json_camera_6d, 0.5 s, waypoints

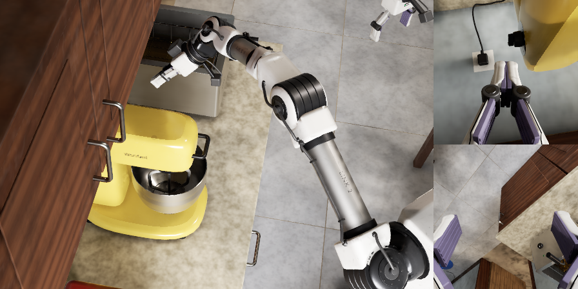R 446 -292 1867, -5 62 78, -82 43 -39, 96. L -148 -161 1811, -70 45 56, -19 64 -75, 0. Camera 1708, 5 -62 -78
{"right": {"position": [0.446, -0.292, 1.867], "rotation": [0.575, 0.656, -0.489, -0.817, 0.426, -0.389], "gripper": 0.096}, "left": {"position": [-0.148, -0.161, 1.811], "rotation": [0.692, 0.627, 0.357, -0.194, 0.638, -0.745], "gripper": 0.000}}

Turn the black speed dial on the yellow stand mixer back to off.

{"right": {"position": [0.446, -0.292, 1.867], "rotation": [0.575, 0.655, -0.490, -0.817, 0.426, -0.389], "gripper": 0.096}, "left": {"position": [-0.198, -0.137, 1.852], "rotation": [0.599, 0.588, 0.544, -0.047, 0.703, -0.709], "gripper": 0.000}}
